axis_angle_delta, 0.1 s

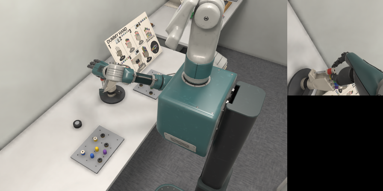R 585 -207 960, 23 -52 -83, 97 8 22, 51, tips 14 38 124, 22 69 128, 4 140 114, -16 134 108, -35 118 92. Base. Camera -84 523 1809, 35 -60 -71, -86 -50 0

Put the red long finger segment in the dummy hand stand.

position: 0.0 0.0 -0.2; rotation: 0.97 0.23 0.00 1.6; gripper: 5.0; thumb: -0.1 0.0 0.0; index: 0.0 -0.2 0.0; ring: 0.0 0.0 0.0; little: 0.0 0.0 0.0
base: 0.0 0.0 0.0
